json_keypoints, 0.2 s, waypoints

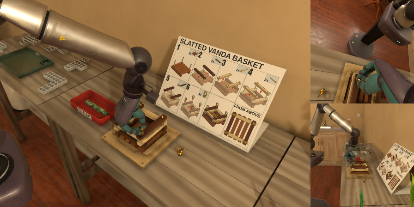R 486 -105 117, 45 -2 -89, -88 14 -45, 4, tips 15 36 124, 24 55 125, 6 54 126, -10 42 56, -22 42 51. Base. Camera 189 -617 672, 46 65 -61, 81 -58 -1
{"arm": {"points": [432.4, -102.7, 223.9, 496.6, -106.5, 121.9, 475.7, -103.2, 111.4], "thumb": [15.1, 35.6, 124.0], "index": [23.6, 54.7, 125.4], "middle": [5.6, 53.8, 126.3], "ring": [-9.8, 42.1, 56.0], "little": [-22.0, 41.7, 50.7]}, "base": [0.0, 0.0, 0.000]}

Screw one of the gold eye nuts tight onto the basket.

{"arm": {"points": [433.4, -91.5, 221.9, 495.0, -107.9, 119.8, 478.4, -101.5, 110.7], "thumb": [17.3, 52.0, 118.4], "index": [21.8, 47.0, 122.4], "middle": [5.6, 44.1, 121.4], "ring": [-9.8, 42.3, 55.8], "little": [-21.7, 41.8, 50.7]}, "base": [0.0, 0.1, 0.000]}
